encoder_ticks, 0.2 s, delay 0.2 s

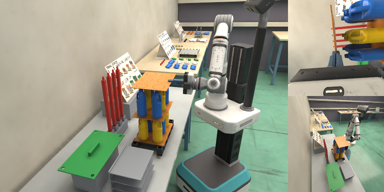R joints -35 5 136 -94 87 52, 476 23 422, 64 -77 0, 0 -1 -100, 2. Torso joints 443. Base. Camera 1151 886 868, -45 -78 -43, -85 52 -5
1644,2109,3599,981,3042,2635,2,443,0,0,2048

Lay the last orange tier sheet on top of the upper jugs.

1698,2093,3671,937,3018,2693,0,443,0,0,2048
